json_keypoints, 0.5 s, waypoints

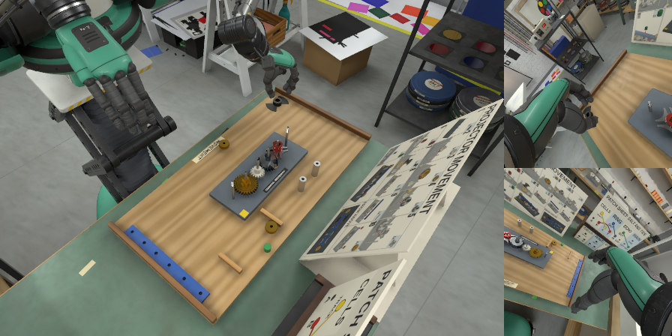R 418 -106 325, 0 0 -100, 100 0 0, 96, tips 15 -12 123, 21 106 124, 4 106 125, -13 107 122, -28 104 102. L 423 289 120, 2 3 -100, -30 -95 -3, 30, tips 15 -24 125, 24 -69 126, 7 -69 125, -10 -40 67, -21 -39 60. Base. Camera 875 -282 724, -43 44 -79, 71 70 1
{"right": {"points": [417.8, -106.1, 444.6, 359.6, -106.3, 324.7, 475.6, -106.2, 324.6], "thumb": [14.9, -12.0, 123.1], "index": [21.1, 105.6, 124.2], "middle": [3.9, 106.2, 125.3], "ring": [-12.5, 106.7, 121.6], "little": [-28.2, 104.3, 102.2]}, "left": {"points": [420.5, 285.2, 240.2, 415.1, 264.7, 119.4, 430.1, 312.6, 121.0], "thumb": [15.4, -24.0, 124.5], "index": [23.6, -69.1, 125.8], "middle": [6.6, -69.3, 125.3], "ring": [-9.9, -40.0, 66.5], "little": [-21.2, -39.3, 59.7]}, "base": [0.0, 0.0, 0.000]}

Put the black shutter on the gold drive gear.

{"right": {"points": [417.6, -106.0, 444.7, 359.6, -106.2, 324.7, 475.6, -106.2, 324.6]}, "left": {"points": [378.9, 333.9, 194.1, 379.1, 312.9, 73.3, 379.3, 363.1, 75.0], "thumb": [15.4, -23.3, 124.5], "index": [23.6, -69.0, 125.8], "middle": [6.6, -69.4, 125.3], "ring": [-10.0, -40.1, 66.6], "little": [-20.6, -39.4, 59.1]}}
